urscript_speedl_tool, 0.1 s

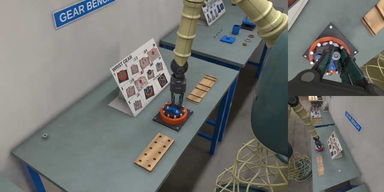R 172 938 1128, 2 100 0, 99 -2 -11, 22. Base. Camera 1019, 0 62 78, 100 1 0

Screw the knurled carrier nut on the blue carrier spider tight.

speedl(in_tool([0.000, 0.000, 0.000, 0.00, 0.02, 1.27]), a=5)
rq_move(255)
set_base([0.000, 0.000, 0.00])
